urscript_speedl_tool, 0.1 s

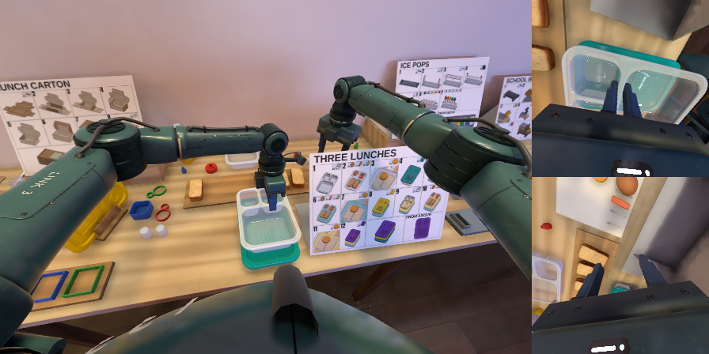R 210 402 507, 0 100 0, 68 0 -74, 62. L 18 468 360, 2 99 -15, 18 -15 -97, 11. Base. Head 6 45. Camera 578, 0 70 71, 100 0 0

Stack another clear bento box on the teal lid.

speedl(in_tool([0.000, 0.000, 0.000, 0.00, 0.00, 0.00]), a=5) # right
rq_move(110) # right
speedl(in_tool([-0.003, 0.015, 0.032, 0.37, -0.02, 0.00]), a=5) # left
rq_move(255) # left
set_base([0.000, 0.000, 0.00])
set_head([0.00, 0.00])
